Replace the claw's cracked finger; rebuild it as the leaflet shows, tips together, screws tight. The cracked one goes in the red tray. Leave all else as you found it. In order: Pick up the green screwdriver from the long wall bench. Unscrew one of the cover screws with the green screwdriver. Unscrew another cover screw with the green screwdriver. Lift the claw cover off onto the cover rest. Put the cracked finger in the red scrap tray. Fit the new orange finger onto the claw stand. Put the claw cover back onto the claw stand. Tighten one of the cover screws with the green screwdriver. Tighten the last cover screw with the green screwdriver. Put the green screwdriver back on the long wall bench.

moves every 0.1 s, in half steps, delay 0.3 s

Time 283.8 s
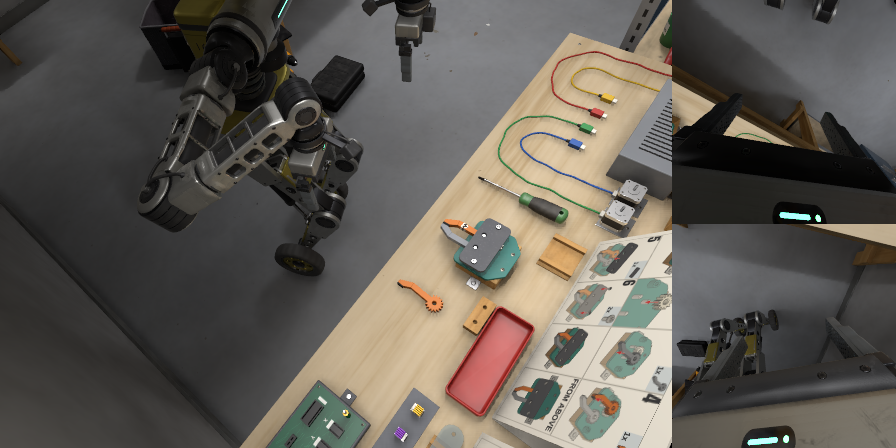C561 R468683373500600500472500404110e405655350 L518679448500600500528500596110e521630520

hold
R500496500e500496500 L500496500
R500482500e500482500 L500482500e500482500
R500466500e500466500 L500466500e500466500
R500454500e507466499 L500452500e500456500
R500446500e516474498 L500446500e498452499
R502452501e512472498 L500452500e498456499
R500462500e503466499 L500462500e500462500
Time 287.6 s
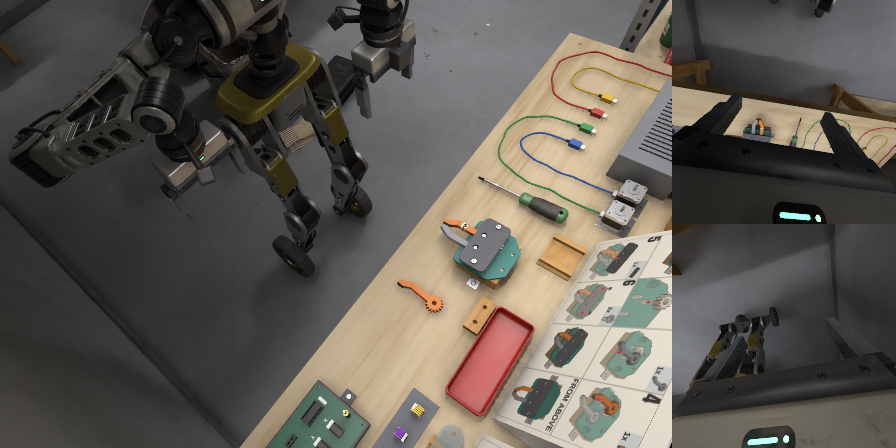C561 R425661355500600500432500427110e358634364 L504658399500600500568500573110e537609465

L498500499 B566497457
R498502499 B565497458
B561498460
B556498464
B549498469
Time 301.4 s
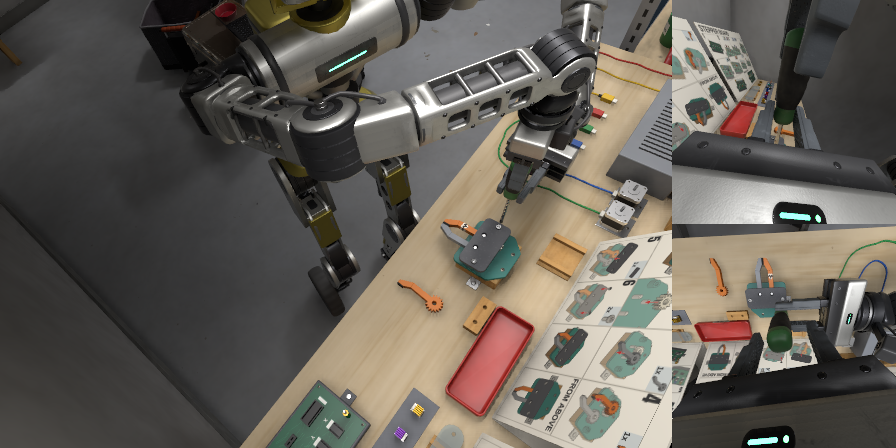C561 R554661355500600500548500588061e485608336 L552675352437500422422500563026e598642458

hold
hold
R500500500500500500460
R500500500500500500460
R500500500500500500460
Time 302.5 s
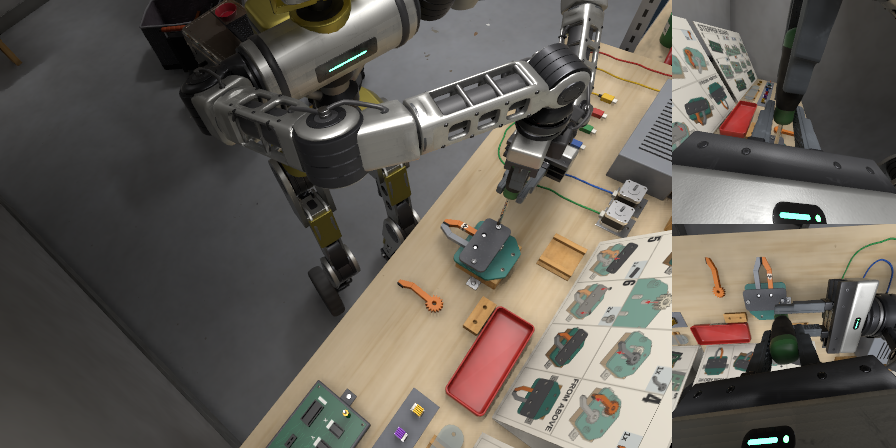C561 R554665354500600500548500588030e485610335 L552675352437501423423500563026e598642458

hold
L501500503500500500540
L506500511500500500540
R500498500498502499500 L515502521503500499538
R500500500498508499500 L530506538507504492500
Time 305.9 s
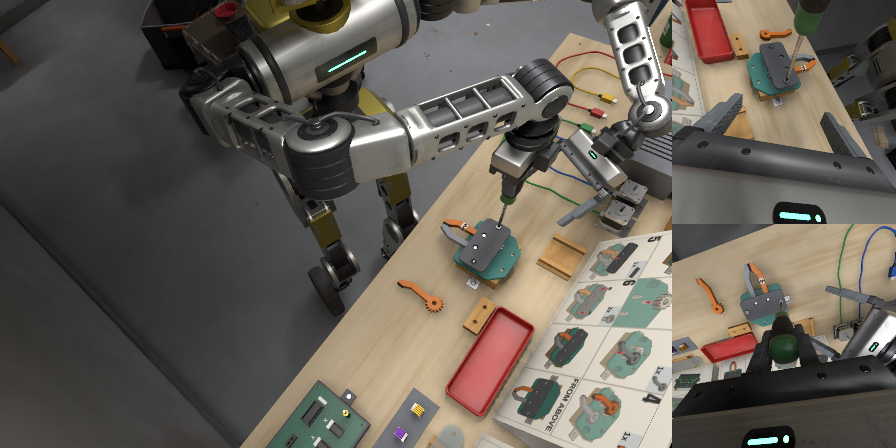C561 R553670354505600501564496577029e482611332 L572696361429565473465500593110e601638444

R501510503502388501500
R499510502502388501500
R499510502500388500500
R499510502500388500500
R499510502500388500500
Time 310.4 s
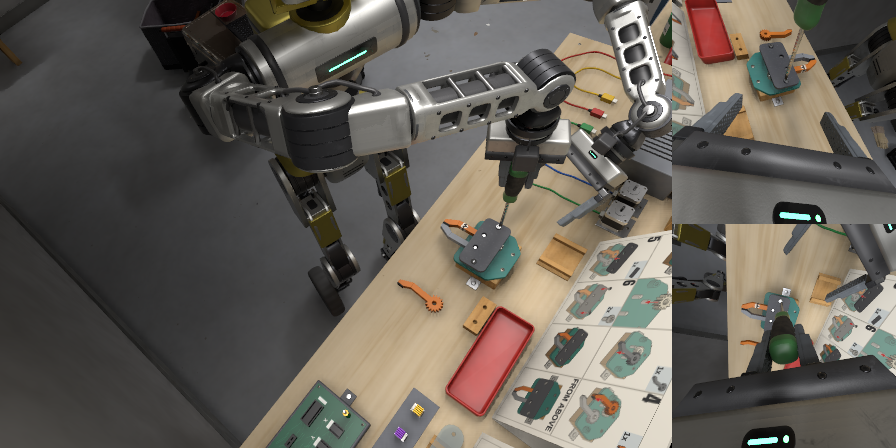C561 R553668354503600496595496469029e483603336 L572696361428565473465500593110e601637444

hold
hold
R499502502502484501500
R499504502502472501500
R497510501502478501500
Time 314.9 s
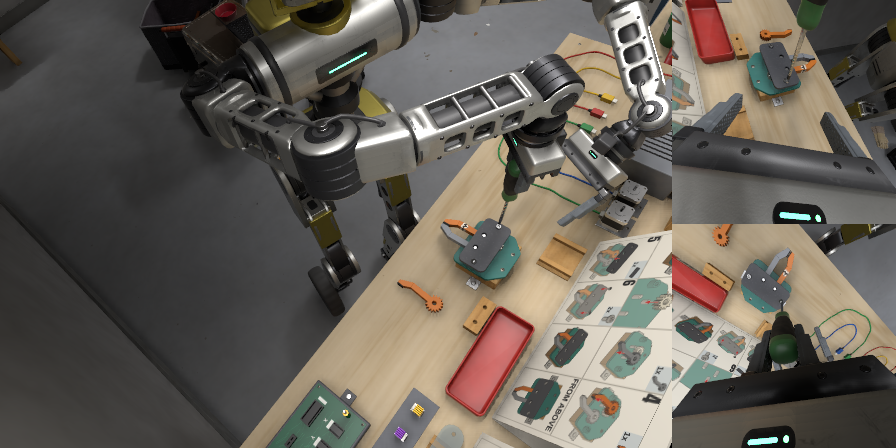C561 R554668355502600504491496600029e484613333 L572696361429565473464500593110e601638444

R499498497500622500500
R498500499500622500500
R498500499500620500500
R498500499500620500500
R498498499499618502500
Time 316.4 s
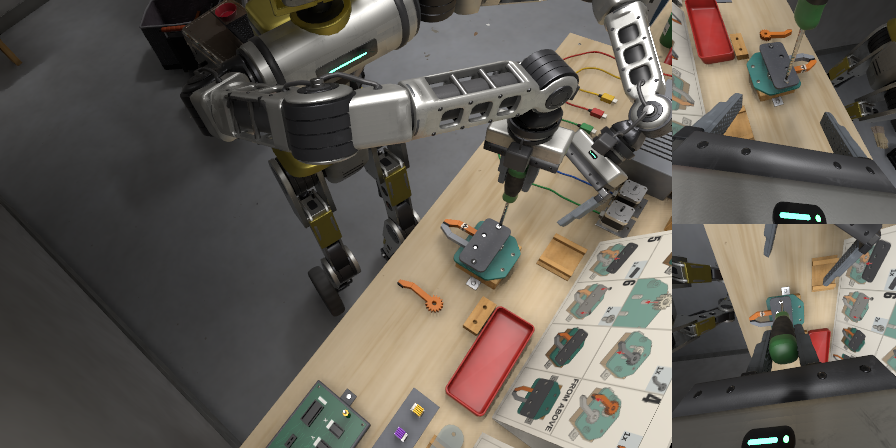C561 R553668354502600497584497446029e483602338 L572696361428565473465500593110e601638444

R500516500500484500500
R503512499500448500500e502508494
R503508499500404500500
R503508499500384500500
R504508502500380500500
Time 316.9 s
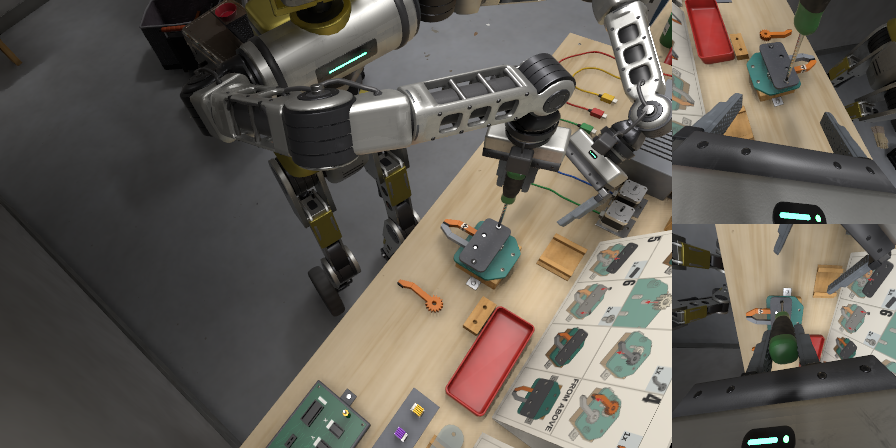C561 R553669354502600498593497464029e483603337 L572696362429565473465500593110e601638444

R504508502500378500500
R502508501500378500500
R502508501502378501500
R502508501502378501500
R501508503500378500500
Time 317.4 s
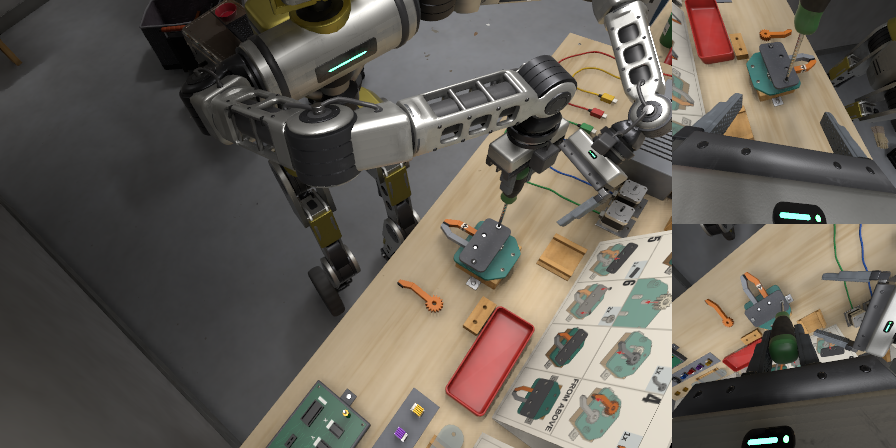C561 R553669354503600500577498564029e483608334 L572696362429565473465500593110e601637444

R501508503500378500500
R501508503500378500500
R499508502500378500500
R497508501500378500500
R498508499500378500500
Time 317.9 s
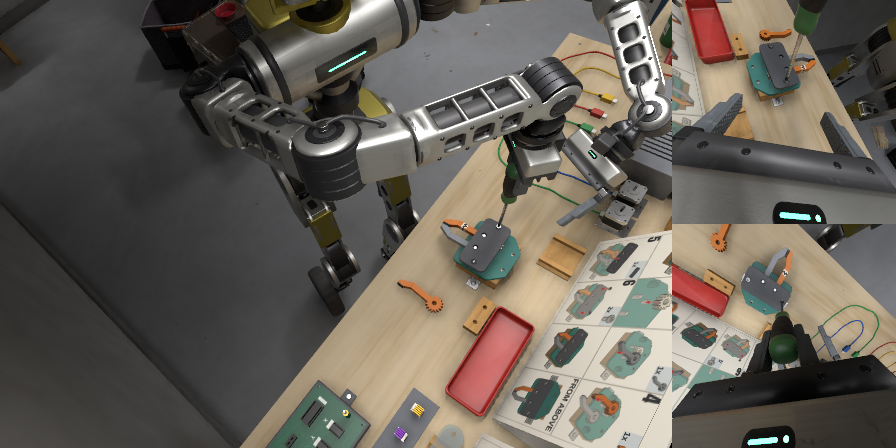C561 R554669355501600503476497597029e484613333 L572696362429565473465500593110e601637444

R498508499500378500500
R498508499500378500500
R498508499500378500500
R498508499500378500500
R498508499500378500500
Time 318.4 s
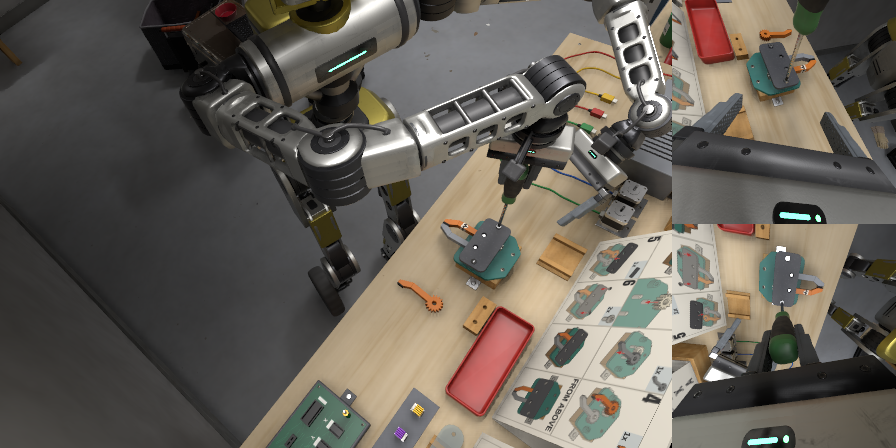C561 R553669355498600502402498521029e485617333 L572696362429565473464500593110e601637444

R499508497500382500500
R499508497500396500500
R501506498500422500500
R500496500500472500500
R502488501500524500500
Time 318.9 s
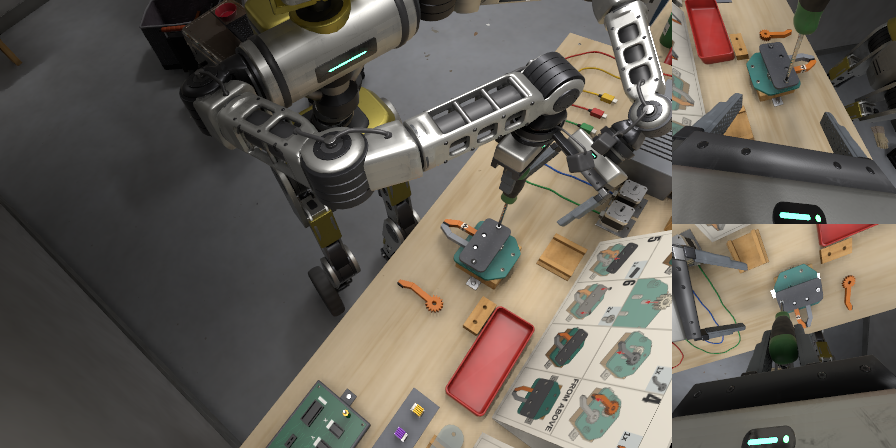C561 R553669355497600499437498423029e486619333 L572696362429565473464500593110e601637444

R501488503500572500500
R501494503500604500500
R502498501500618500500
R503498499500620500500
R503500499500622500500e496484500
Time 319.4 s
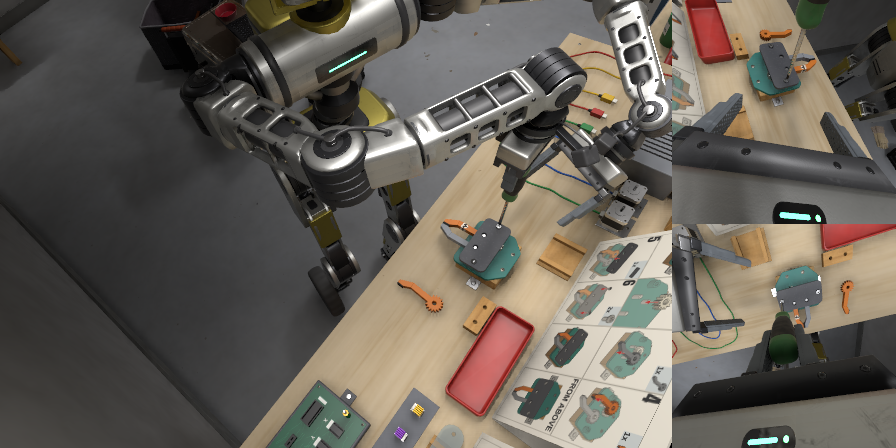C561 R553668355497600500428497431029e486618333 L572696362428565473465500593110e601637444

R502500501498622499500e496484500
R502498501500620500500e494488498
R502500501500620500500
R502500496500620500500
R501500498500620500500
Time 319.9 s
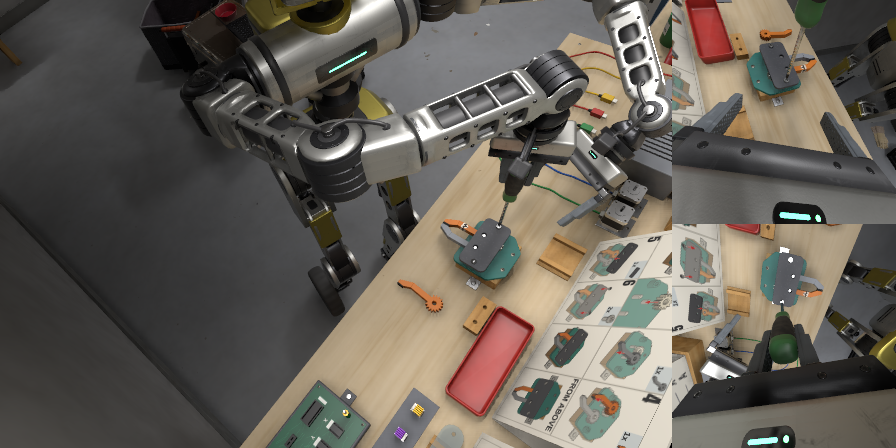C561 R553667355498600502406498535029e485615333 L572696361429565473464500593110e601637444

R501498498500622500500
R501498498500622500500
R499500497500620500500
R499500497500620500500
R499500497500622500500
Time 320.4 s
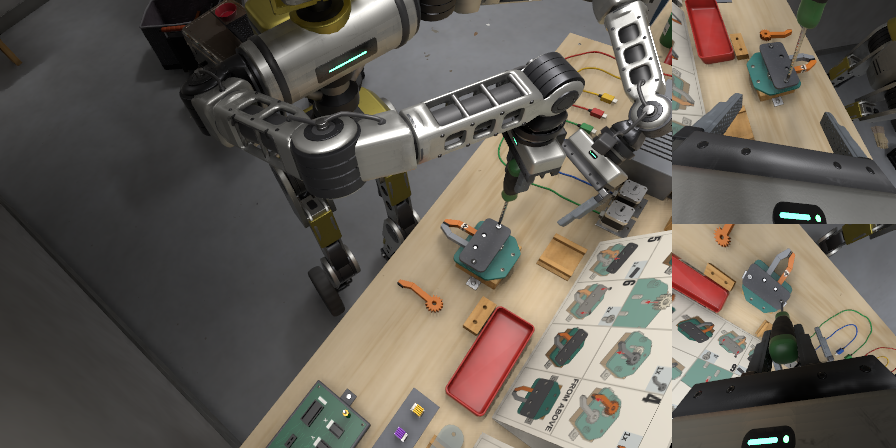C561 R554667355501600503491497600029e484612333 L572696361429565473464500593110e601637444

R499500497500622500500
R498500499500620500500
R498500499500620500500e500472515
R498500499500620500500
R498500499500618500500
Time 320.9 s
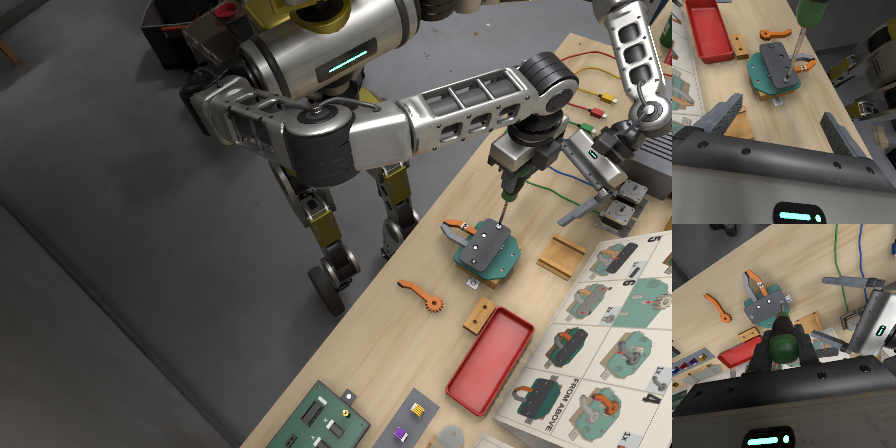C561 R553667354503600500586497552029e482608334 L572696361428565473465500593110e601637444

R497500501502598501500
R497500501502574501500
R498500499500540500500
R500498500500514500500
hold
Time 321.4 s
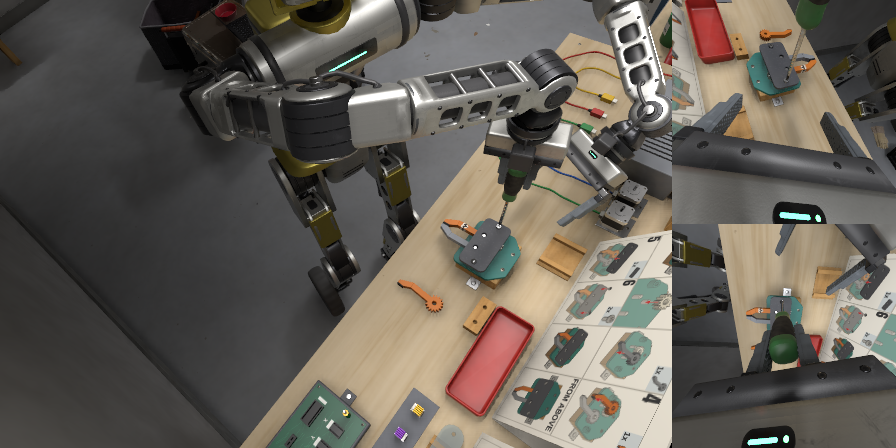C561 R553668354502600498590497456029e483601337 L572696361428565473465500594110e601637444

hold
R499510497500484500500
R499518497500462500500
R502514496500428500500
R501508498500398500500
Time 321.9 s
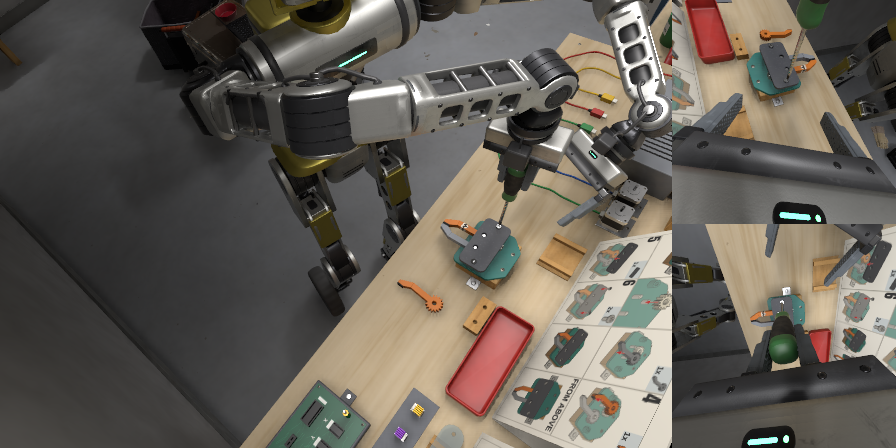C561 R553668354501600498584498446029e483601338 L572696361429565473465500593110e601637444

R503508499500382500500
R503508499500378500500
R502506501500378500500
R502506501500378500500
R501506503499378502500
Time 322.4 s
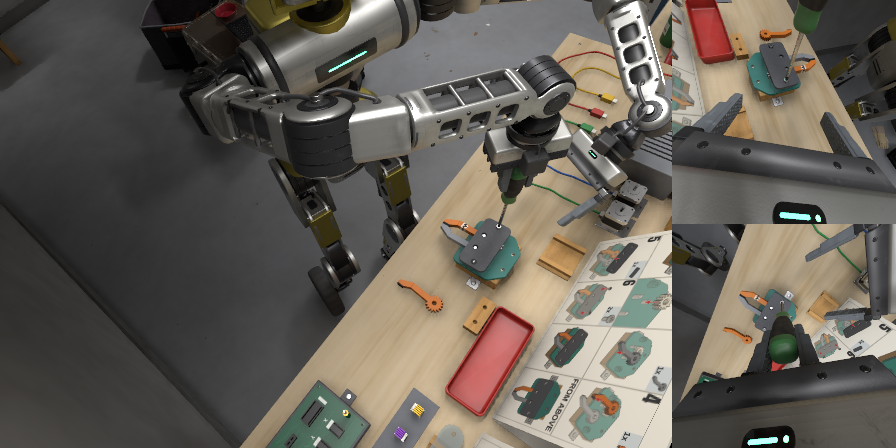C561 R553669354503600499597497525029e483605335 L572696362429565473464500593110e601637444

R501506503499378502500
R499506502500378500500
R497506501500378500500
R497506501500378500500
R499508502499378502500
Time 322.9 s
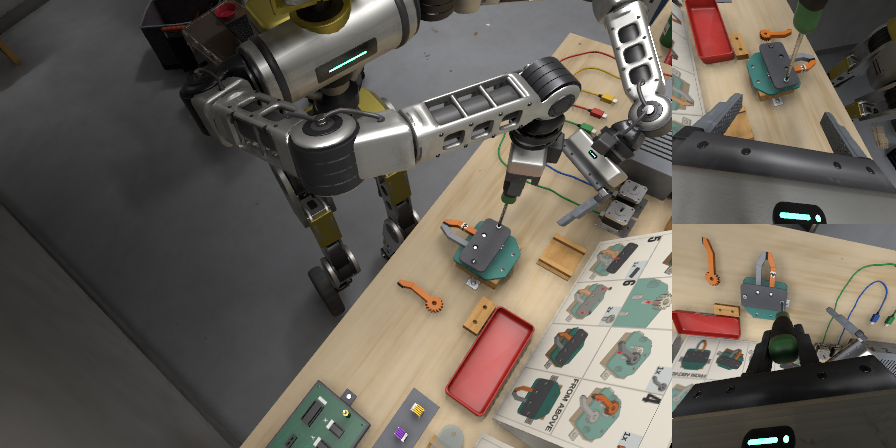C561 R554669354502600502520498598029e483611333 L572696362429565473464500593110e601637444

R499508502499378502500
R497508501498378499500
R496508498500380500500
R496508498500380500500
R496508498497378501500
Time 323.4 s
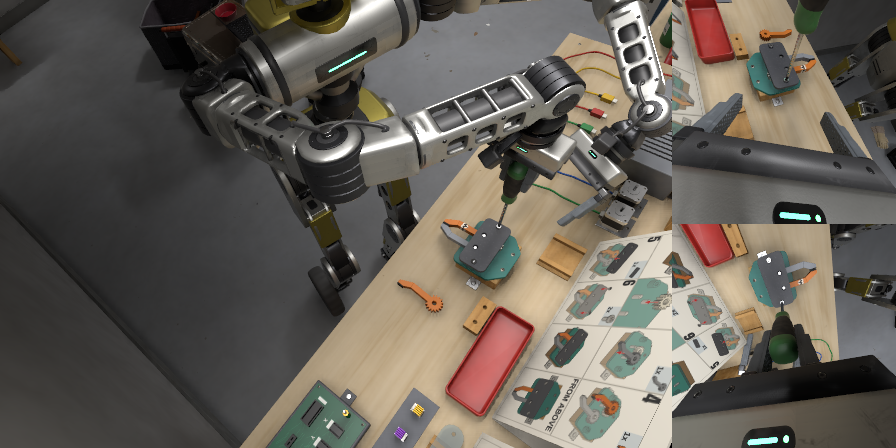C561 R553669355499600503420498561029e485616333 L572696362429565473465500593110e601637444

R496508498497378501500
R497508497500378500500
R497508497500380500500
R499508497498396499500
R501506498497422501500
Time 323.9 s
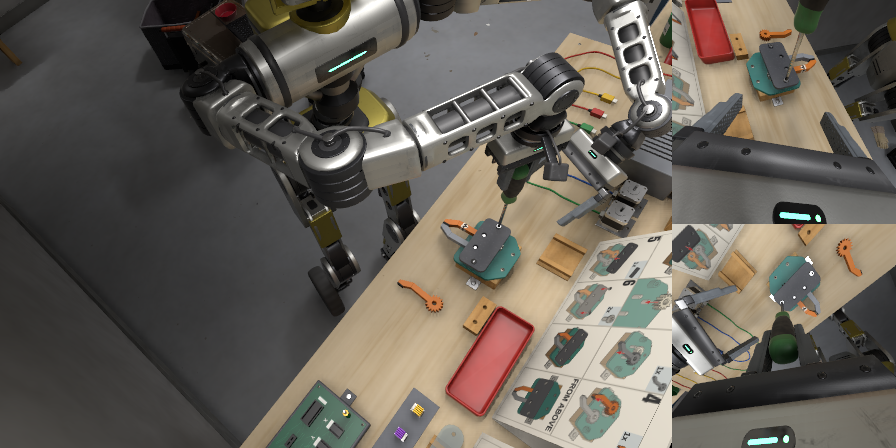C561 R553669355498600500410498455029e485618333 L572696362429565473465500593110e601637444

R501496498499472502500
R503488499500524500500
R502486501500572500500
R501494503500604500500
R502500501500618500500e499486502
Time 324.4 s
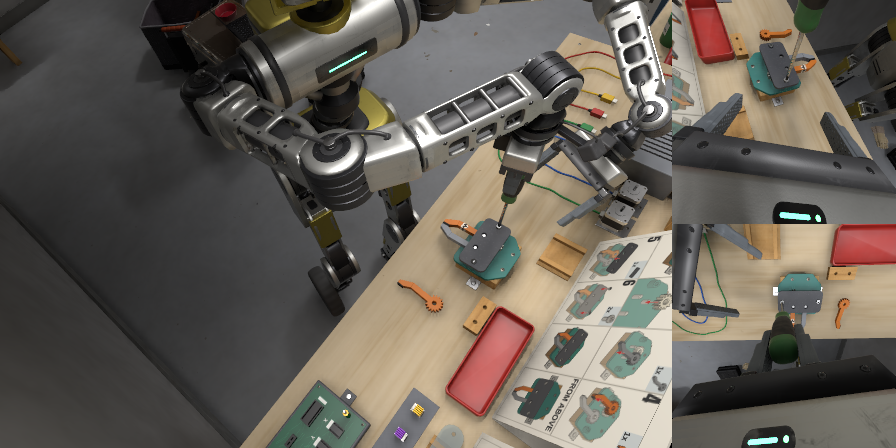C561 R553668355498600499453498412029e485619333 L572696361428564473465500593110e601637444

R502500501500622500500
R502498501500622500500
R502498501500620500500
R503500499500620500500
R503502499500620500500
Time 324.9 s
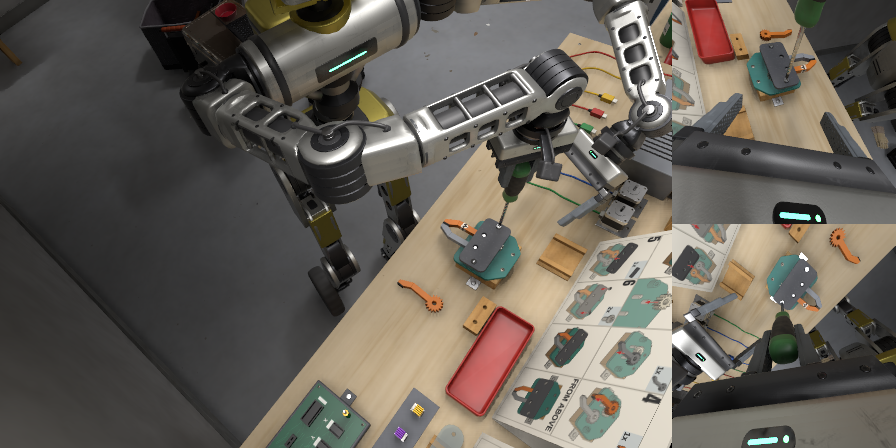C561 R553667355498600501400498491029e485616333 L572696361429565473464500593110e601637444

R501500498500620500500
R501500498500622500500
R500500496500622500500
R502500496500620500500
R499498497500620500500
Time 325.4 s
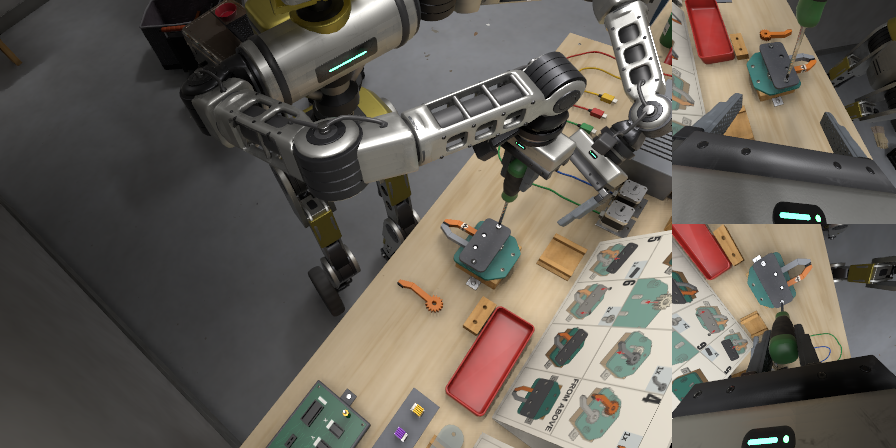C561 R553667355500600503448498586029e484614333 L572696361428565473464500593110e601637444

R498498499500620500500e495474507
R498500499500622500500
R498498499500622500500
R498498499500620500500
R498500499500620500500
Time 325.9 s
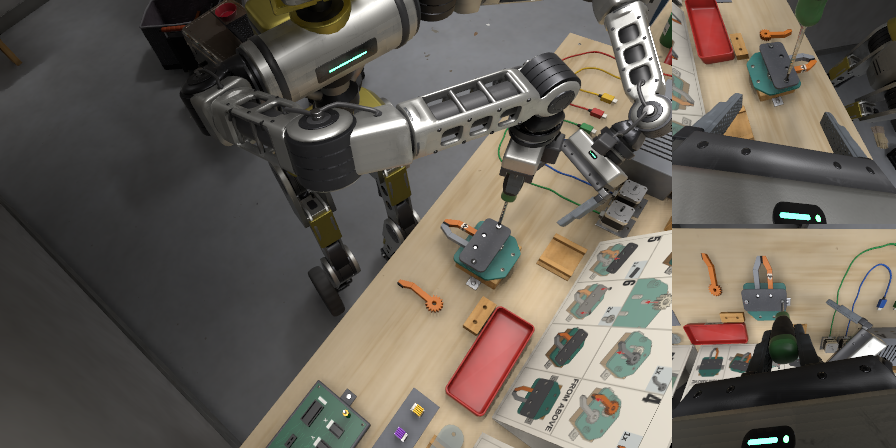C561 R553667354503600501554497584029e483609333 L572696361428565473465500593110e601637444

R498502499502620501500
R498500499500618500500
R497498501500598500500
R497498501500574500500
R500500500500540500500
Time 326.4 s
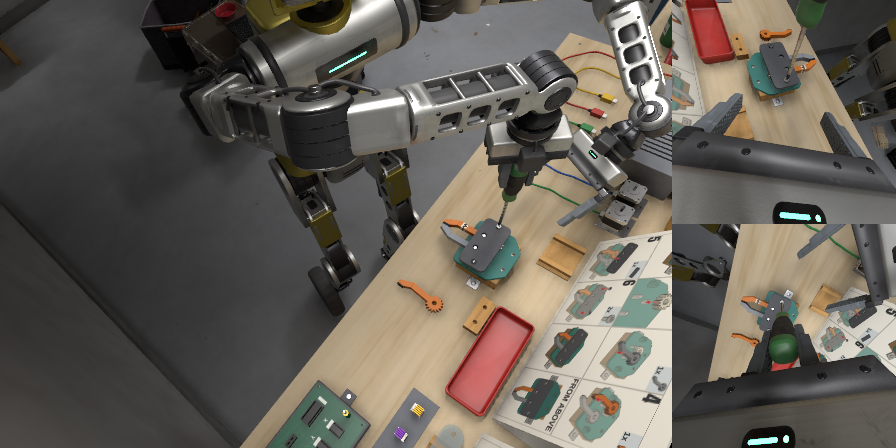C561 R553667354502600499599497488029e482603336 L572696361428565473465500593110e601637444

R500500500500514500500
hold
hold
R500510500500484500500
R502518501502462501500
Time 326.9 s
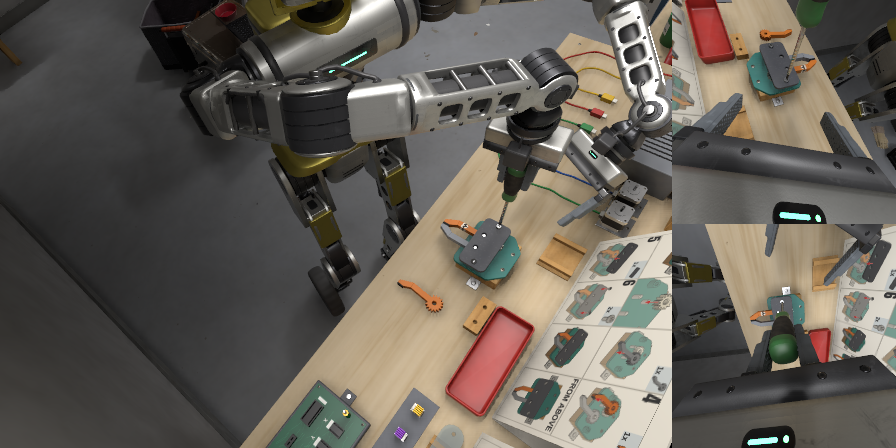C561 R553667354501600497584497445029e483600338 L572696361428565473465500593110e601637444

R502514501502428501500
R502508501500398500500
R502508501500382500500
R502506501502378501500
R502506501502378501500
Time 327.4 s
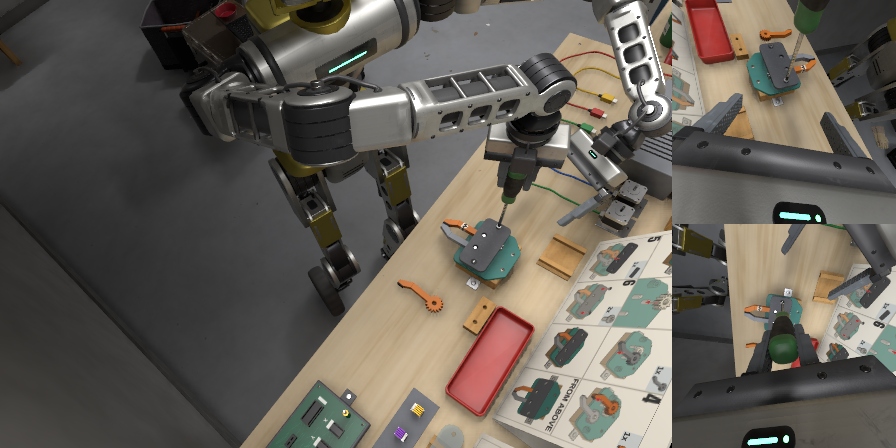C561 R553669354502600498598498481029e483603337 L572696362429565473465500593110e601637444

R501508503502378501500
R499508502502378501500
R499508502499378502500
R499508502499378502500
R499508502499378502500
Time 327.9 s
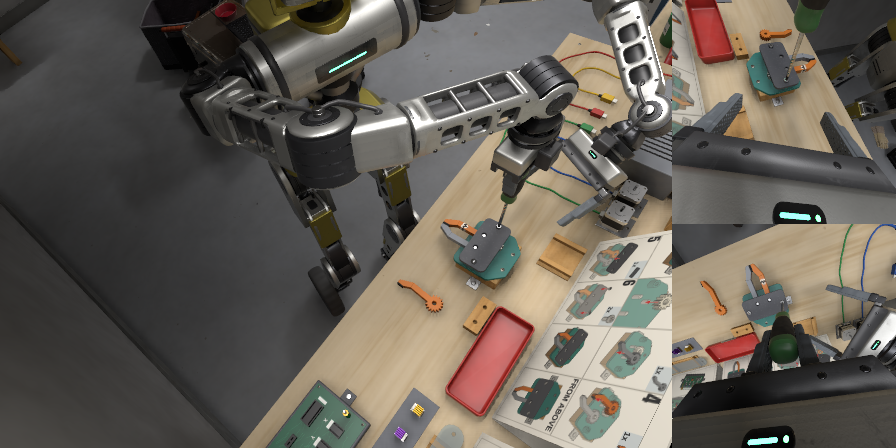C561 R553669354503600501561498580029e483609334 L572696362429565473464500593110e601637444

R497508501499378502500
R497508501499378502500
R497508501499378502500
R498508499499378502500
R496508498499378502500
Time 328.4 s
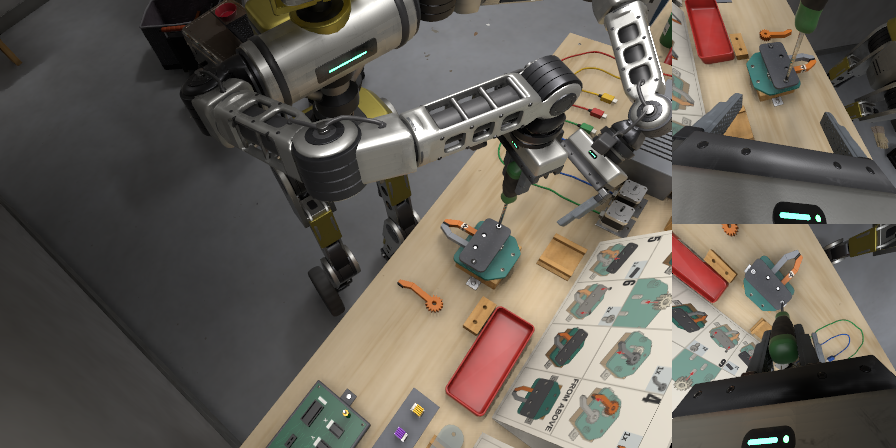C561 R553669355501600502455498589029e484614333 L572696362429565473465500593110e601637444

R496508498499378502500
R496508498499378502500
R497508497499378502500
R497508497498378499500
R497508497498382499500
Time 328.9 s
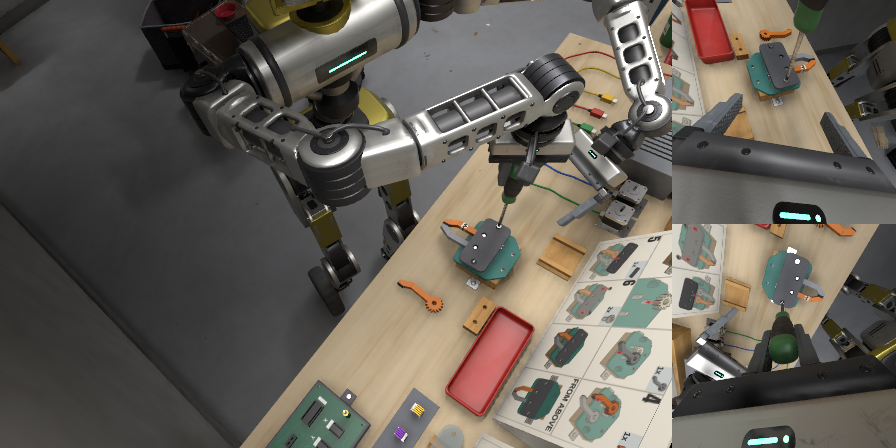C561 R553669355498600501400498498029e485617333 L572696362429565473465500593110e601637444

R500508496498398499500
R500506496499422502500
R501498498499472502500
R500488500498524499500
R501488503498572499500e500480504
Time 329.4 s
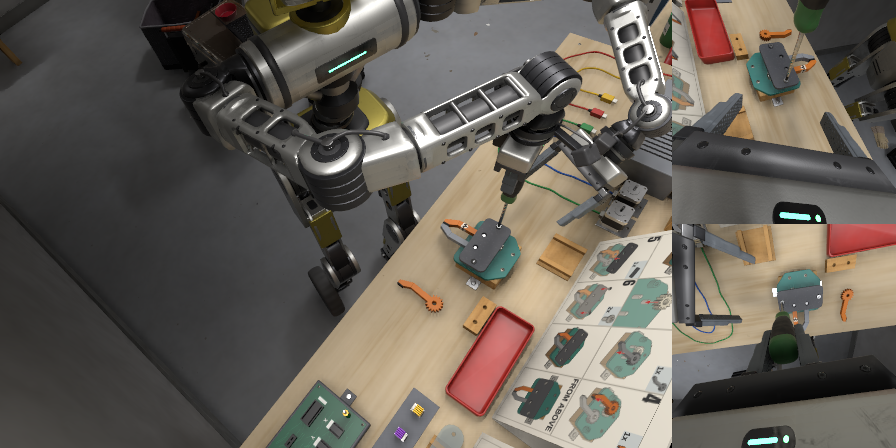C561 R552669355498600499449498414029e485619332 L572696362429565473465500593110e601637444

R501492503500604500500
R502498501500618500500
R502500501500620500500
R502500501500620500500
R503500499500622500500
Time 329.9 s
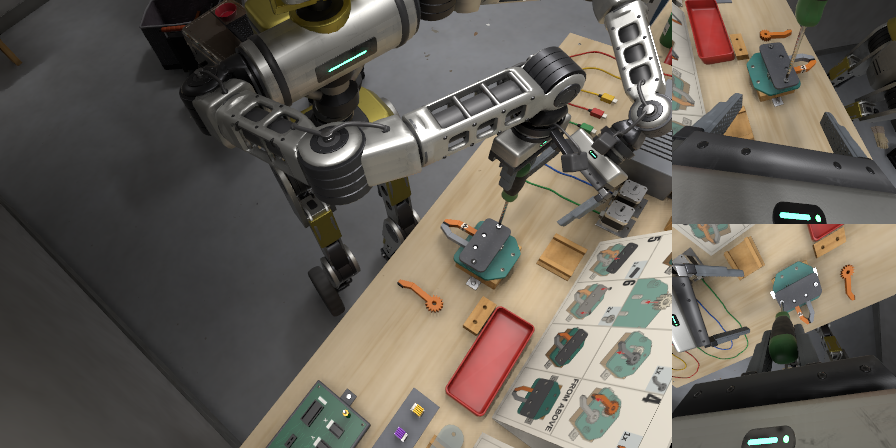C561 R552667355497600500414498449029e485616333 L572696362429565473465500593110e601637444

R503500499500622500500
R503500499500620500500
R501500498500620500500
R502500496500622500500
R502498496500622500500
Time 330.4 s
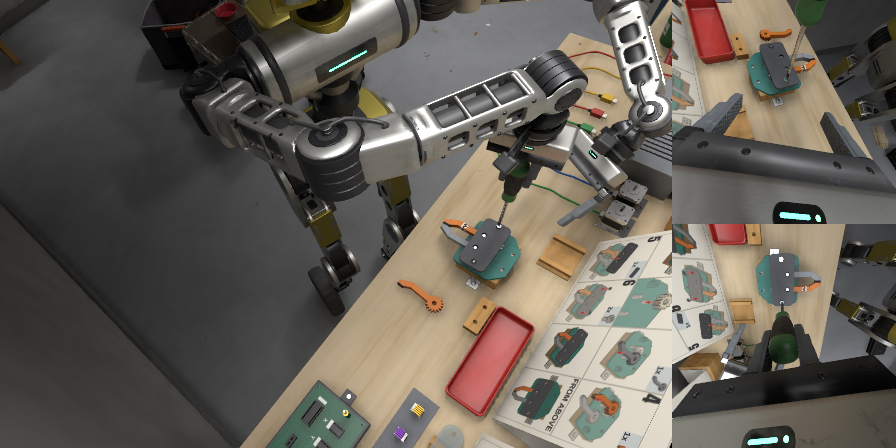C561 R553667355498600502417497555029e485614333 L572696361428565473465500593110e601637444

R501498498500620500500
R500500500500620500500e494476504
R501500498500620500500
R499498497500620500500
R496500498500620500500
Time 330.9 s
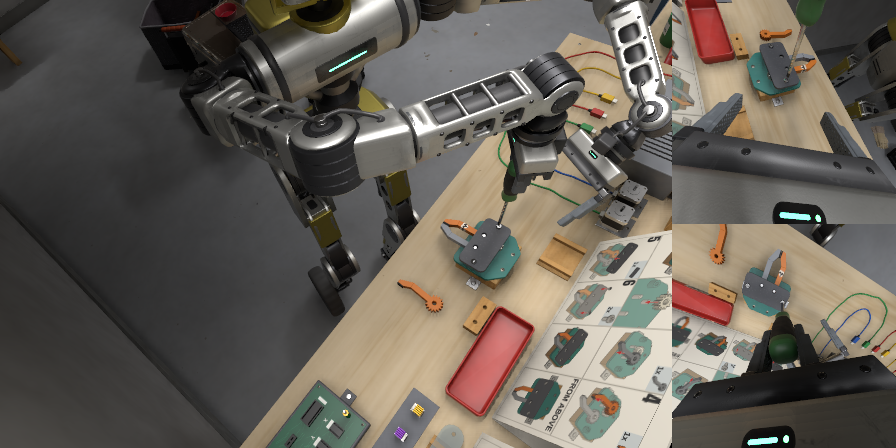C561 R553667354501600502513497599029e484611333 L572696361428565473465500593110e601637444

R496500498499622502500
R498498499499622502500
R498498499500620500500
R496498498500616500500
R498500499500598500500
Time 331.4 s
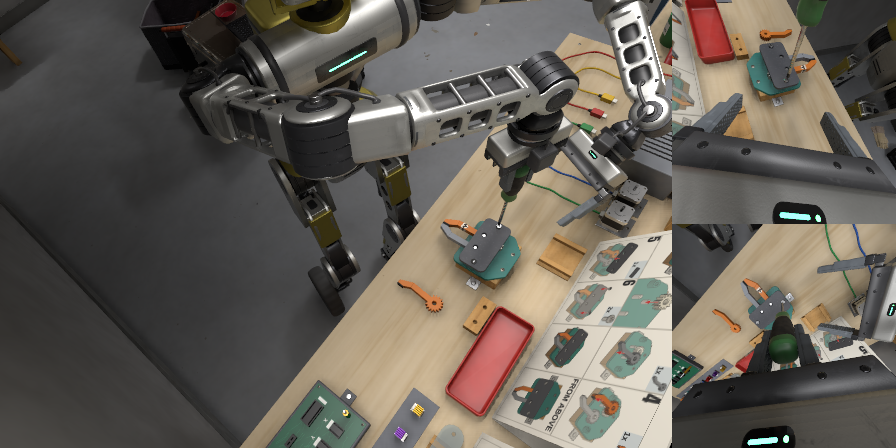C561 R553667354502600500595498531029e482605335 L572696361428565473465500593110e601637444

R500500500500574500500
R499500502500542500500
R500498500
hold
hold
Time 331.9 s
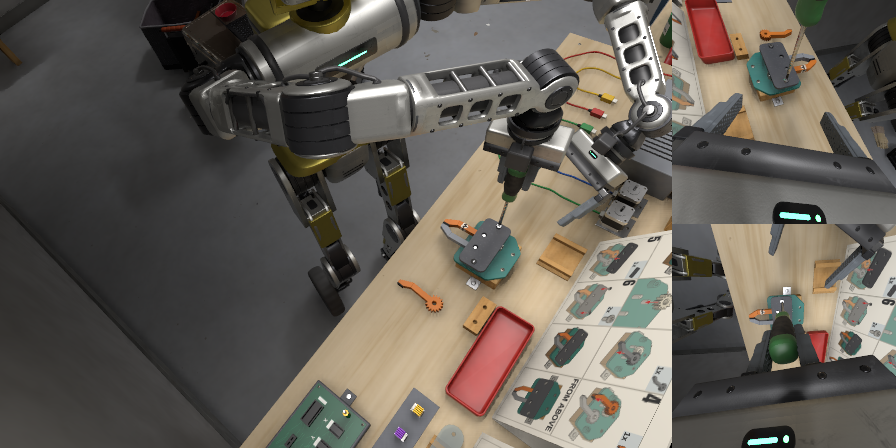C561 R553667354501600498585498447029e483600338 L572696361428565473465500593110e601637444

R500512500500484500500
R502520501500464500500
R502516501500432500500
R503508499500404500500
R503508499500390500500
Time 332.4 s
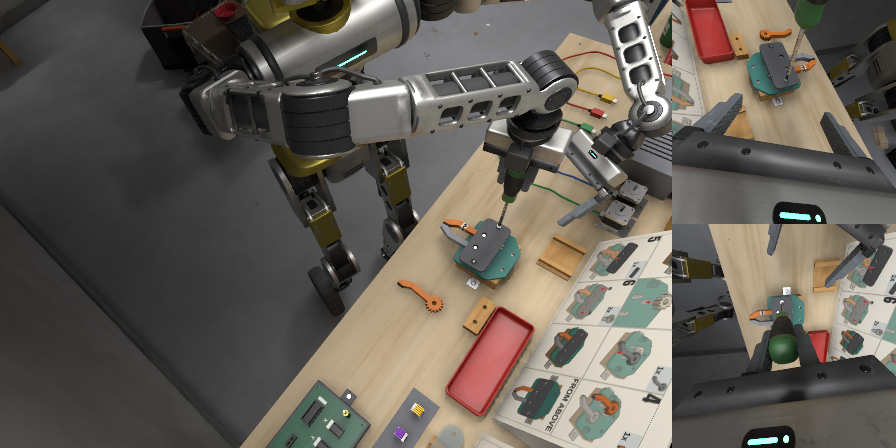C561 R553669354501600498588498452029e483600338 L572696362429565473465500593110e601637444

R503508499500386500500
R502508501500386500500
R502508501500386500500
R502508501500386500500
R500508500500386500500
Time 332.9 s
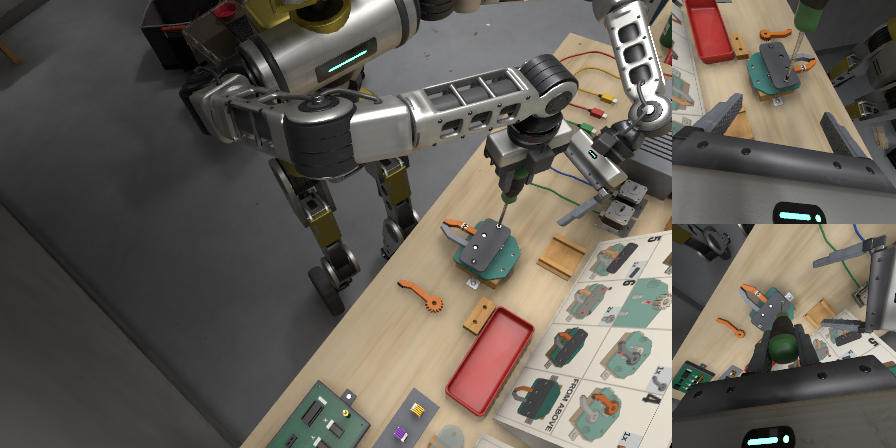C561 R553669354502600500592498540029e483606335 L572696362429565473464500593110e601637444

R499508502500386500500
R499508502500386500500
R499510502500388500500
R497510501500388500500
R497510501499386502500
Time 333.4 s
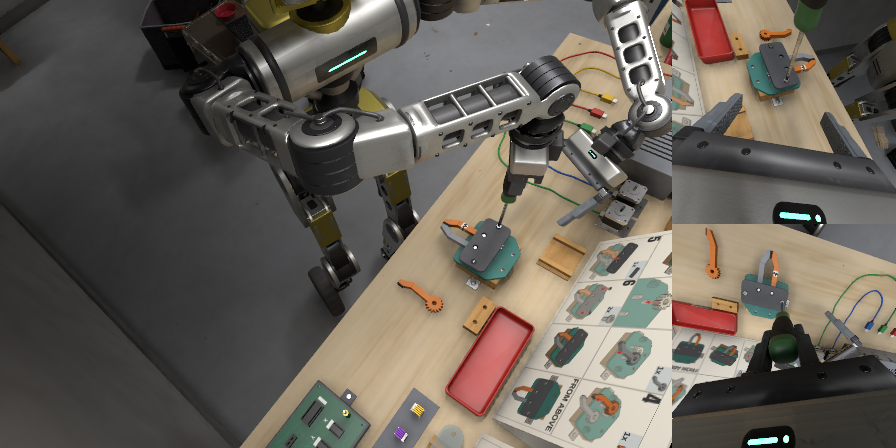C561 R554669355502600502512498599029e483611333 L572696362429565473465500593110e601637444

R498510499499386502500
R497510501499386502500
R496510500500386500500
R496510498500386500500
R496508498499386502500
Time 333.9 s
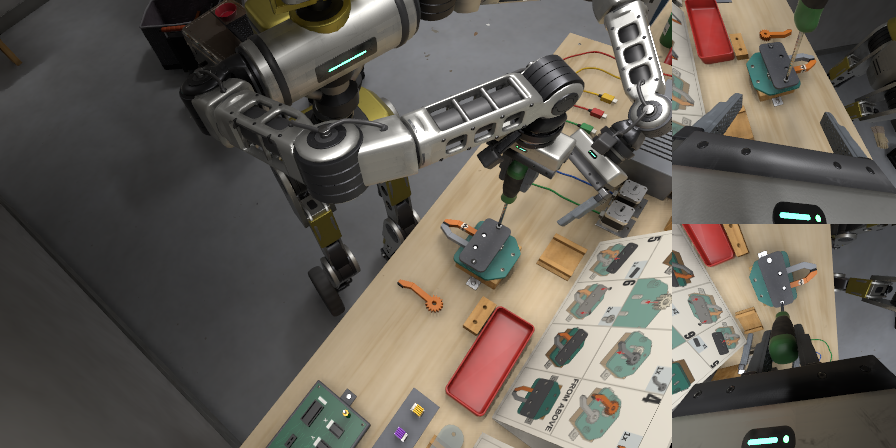C561 R553669355500600503420498561029e484615333 L572696362429565473465500593110e601637444

R498508499499386502500
R499510497500386500500
R497510497500386500500
R497508497500390500500
R499508497500400500500
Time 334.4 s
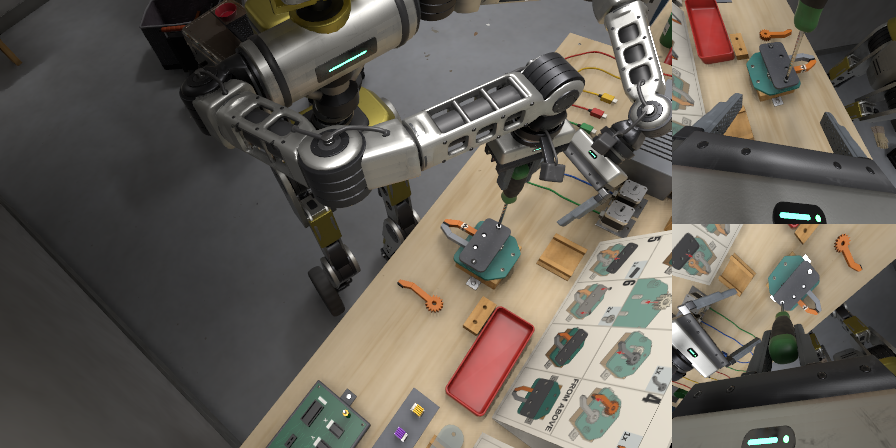C561 R553669355498600501408498461029e485617333 L572696362429565473465500593110e601637444

R499508497499414502500
R498508499497434501500
R500506500500454500500
R500496500500476500500
R500484500500496500500
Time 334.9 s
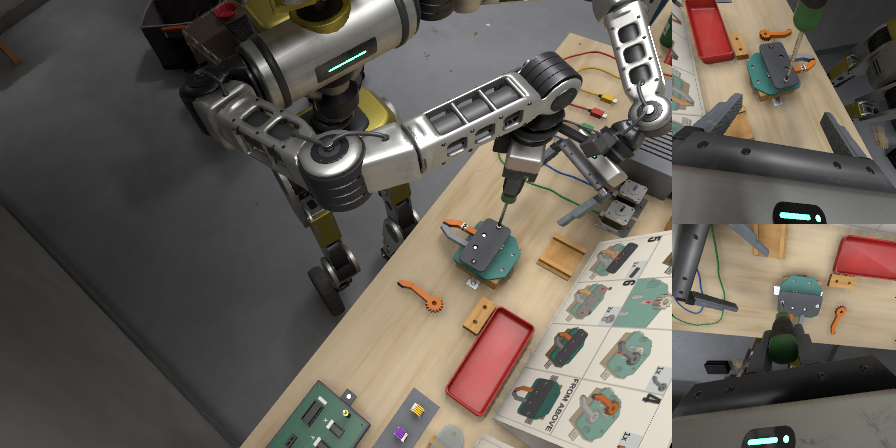C561 R552669355498600499472498404029e485619332 L572696362429565473465500593110e601637444

R500480500500524500500
R500486500500552500500
R501492498500580500500e500484504
R499494497500600500500
R496494494500610500500
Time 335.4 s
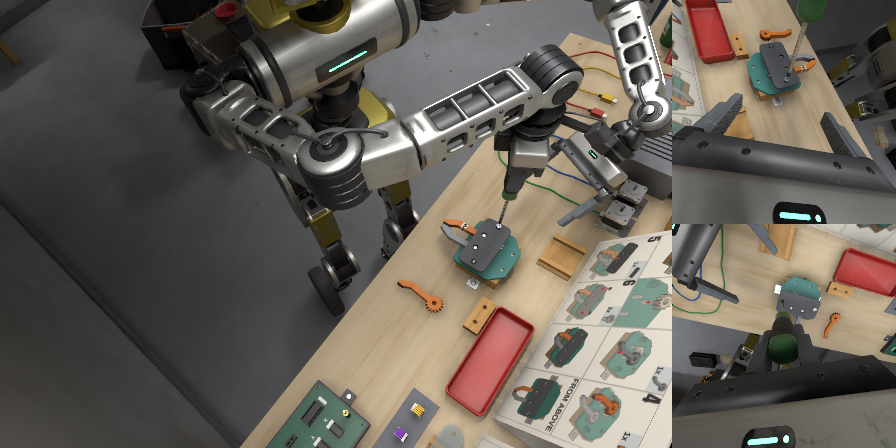C561 R552666355498600499475498403029e485618332 L572696362428565473465500593110e601637444

R493494491500612500500
R490496487500612500500
R490498487500612500500
R489498485500612500500
R486500481500612500500
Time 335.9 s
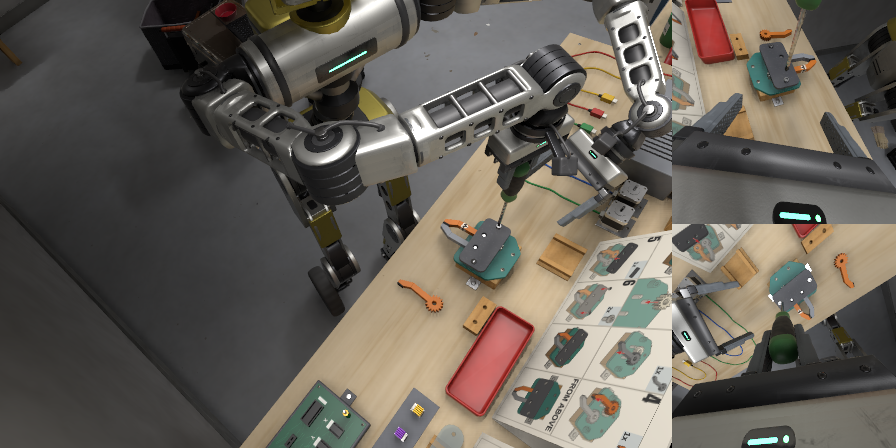C561 R551664353498600500407498464029e484615332 L572696361429565473465500593110e601637444

R484502481500612500500
R484502481500612500500
R485502479500612500500e477482487
R486502477500612500500e477480488
R484504476500612500500e477482488
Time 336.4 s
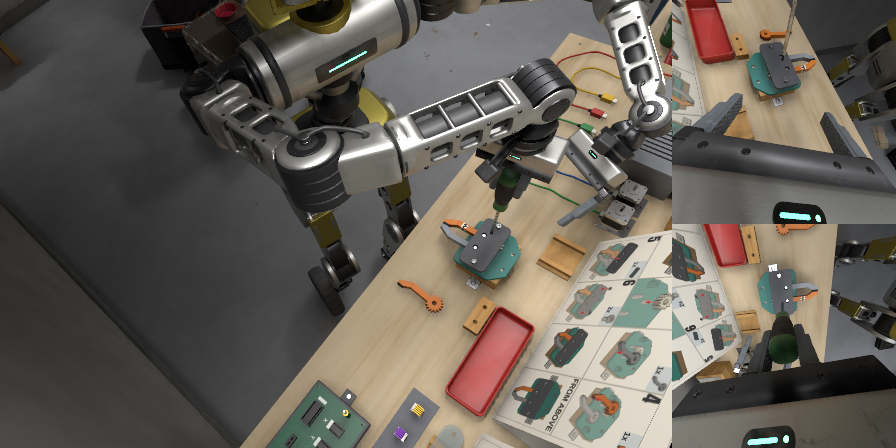C561 R548665349499600502422498562029e479612328 L572696361429565473464500593110e601637444

R483506478500612500500
R483504478500612500500
R483506478500612500500
R484504481500612500500
R485506483500612500500
